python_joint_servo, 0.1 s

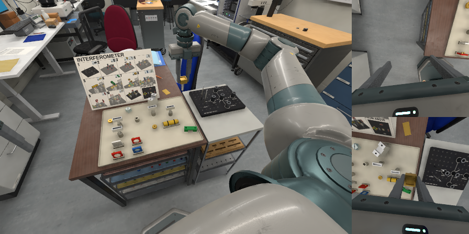R joints 89 53 -75 94 -90 104 -125, 625 -375 954, 0 0 -100, -24 -97 0, 36. L joints 84 55 -71 110 92 -104 54, 562 330 937, 0 0 -100, -1 -100 0, 128. Torso joints 613. Camera 124 -40 1337, 58 -34 -74, -50 -86 0
right.servo_j([1.551, 0.930, -1.304, 1.643, -1.566, 1.814, -2.189])
right.gripper.move(0.036)
left.servo_j([1.470, 0.967, -1.237, 1.914, 1.598, -1.823, 0.935])
left.gripper.move(0.128)
torso.move(0.613)

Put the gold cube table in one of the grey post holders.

right.servo_j([1.552, 1.023, -1.292, 1.621, -1.570, 1.830, -2.303])
right.gripper.move(0.025)
